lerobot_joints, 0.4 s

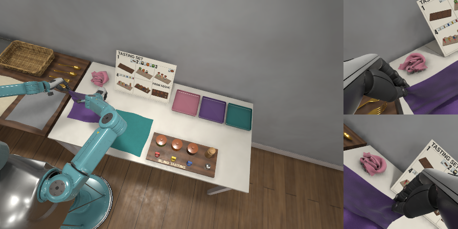R joints 102 24 -123 86 44 -46 97, 621 -121 961, 14 8 -99, 99 -4 14, 0, tips 15 42 124, 21 49 125, 3 44 124. L joints 88 33 -105 82 47 -32 80, 631 113 959, 11 -35 -93, -99 4 -14, 0, tips 12 -46 123, 21 -49 125, 3 -49 125. Torso joints 356. Base. Camera 36 -581 2051, 46 0 -89, 18 -98 10
{"right_j1.pos": 101.6, "right_j2.pos": 23.8, "right_j3.pos": -122.9, "right_j4.pos": 86.4, "right_j5.pos": 44.3, "right_j6.pos": -45.6, "right_j7.pos": 97.0, "right_grip.pos": 0, "right_thumb_x.pos": 15.2, "right_thumb_y.pos": 41.6, "right_thumb_z.pos": 124.3, "right_index_x.pos": 21.3, "right_index_y.pos": 49.3, "right_index_z.pos": 125.3, "right_middle_x.pos": 3.0, "right_middle_y.pos": 44.3, "right_middle_z.pos": 123.9, "left_j1.pos": 87.9, "left_j2.pos": 33.2, "left_j3.pos": -104.7, "left_j4.pos": 82.1, "left_j5.pos": 46.6, "left_j6.pos": -31.6, "left_j7.pos": 80.2, "left_grip.pos": 0, "left_thumb_x.pos": 12.2, "left_thumb_y.pos": -45.5, "left_thumb_z.pos": 123.5, "left_index_x.pos": 21.5, "left_index_y.pos": -49.4, "left_index_z.pos": 125.4, "left_middle_x.pos": 2.8, "left_middle_y.pos": -49.1, "left_middle_z.pos": 125.2, "t1.pos": 356.3, "forward.pos": 0.0, "left.pos": 0.0, "turn_left.pos": 0.0}

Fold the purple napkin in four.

{"right_j1.pos": 94.6, "right_j2.pos": 25.5, "right_j3.pos": -122.5, "right_j4.pos": 91.7, "right_j5.pos": 24.7, "right_j6.pos": -51.5, "right_j7.pos": 110.0, "right_grip.pos": 0, "right_thumb_x.pos": 18.2, "right_thumb_y.pos": 68.5, "right_thumb_z.pos": 112.0, "right_index_x.pos": 18.8, "right_index_y.pos": 30.8, "right_index_z.pos": 116.7, "right_middle_x.pos": 5.1, "right_middle_y.pos": 37.6, "right_middle_z.pos": 120.4, "left_j1.pos": 77.2, "left_j2.pos": 36.2, "left_j3.pos": -98.7, "left_j4.pos": 87.1, "left_j5.pos": 22.3, "left_j6.pos": -32.6, "left_j7.pos": 92.9, "left_grip.pos": 0, "left_thumb_x.pos": 17.9, "left_thumb_y.pos": -70.0, "left_thumb_z.pos": 111.6, "left_index_x.pos": 18.7, "left_index_y.pos": -29.5, "left_index_z.pos": 116.0, "left_middle_x.pos": 4.7, "left_middle_y.pos": -40.0, "left_middle_z.pos": 119.9, "t1.pos": 356.2, "forward.pos": 0.0, "left.pos": -0.2, "turn_left.pos": 0.0}
